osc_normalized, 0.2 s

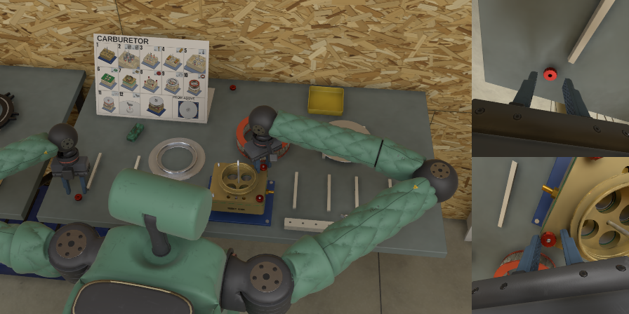R 567 -145 116, 0 0 -100, -69 73 0, 32. L 415 445 41, -22 -5 -97, 24 -97 0, 42. Base. Camera -575 -334 1512, 63 15 -76, 21 -98 -2

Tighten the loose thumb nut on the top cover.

[0.001, 0.001, -0.003, 0.000, 0.000, 0.000, 1.00, 0.002, -0.002, 0.000, 0.000, 0.000, 0.000, 0.23, 0.000, 0.000, 0.000]
